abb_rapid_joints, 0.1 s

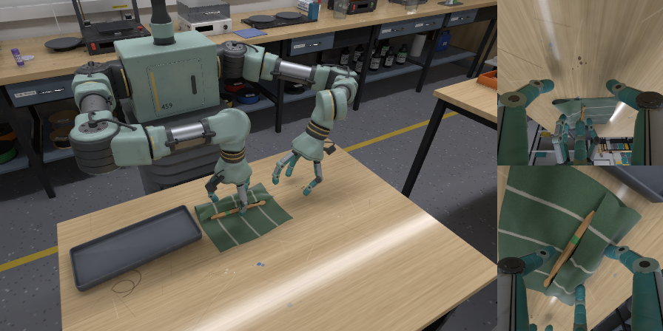R joints 92 11 -92 99 -120 106 56, 436 26 26, -4 1 -100, -100 2 4, 83, tips 0 -50 147, 43 25 147, -43 25 147. L joints 75 54 -69 110 -110 97 53, 462 194 44, -1 -42 -91, 88 43 -21, 89, tips 0 53 147, 45 -26 147, -46 -26 147. Torso joints 287. Base. Camera 1013 -231 628, -70 37 -61, 47 88 0
T_ROB_R: MoveAbsJ [92.3,10.5,-92.4,99.4,-119.5,105.7,56.4], vmax, fine, tool0;
T_ROB_R: g_MoveTo 83.5;
T_ROB_R: Set_thumb [0.0,-49.9,146.6];
T_ROB_R: Set_index [43.2,25.3,146.9];
T_ROB_R: Set_middle [-42.6,24.8,146.8];
T_ROB_L: MoveAbsJ [75.0,53.9,-69.1,109.7,-110.1,97.0,53.0], vmax, fine, tool0;
T_ROB_L: g_MoveTo 89.3;
T_ROB_L: Set_thumb [0.0,52.5,146.9];
T_ROB_L: Set_index [45.4,-26.3,146.8];
T_ROB_L: Set_middle [-46.0,-26.3,146.5];
Set_torso [286.7];
Set_base [0.0,0.0,0.0];

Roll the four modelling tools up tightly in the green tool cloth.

T_ROB_R: MoveAbsJ [92.2,10.6,-92.7,100.2,-120.5,105.4,57.4], vmax, fine, tool0;
T_ROB_R: g_MoveTo 83.7;
T_ROB_R: Set_index [43.3,25.2,146.9];
T_ROB_R: Set_middle [-42.9,24.9,146.8];
T_ROB_L: g_MoveTo 89.5;
T_ROB_L: Set_thumb [0.0,52.7,146.9];
T_ROB_L: Set_index [45.4,-26.4,146.6];
T_ROB_L: Set_middle [-46.3,-26.4,146.5];
Set_base [0.0,0.1,0.0];
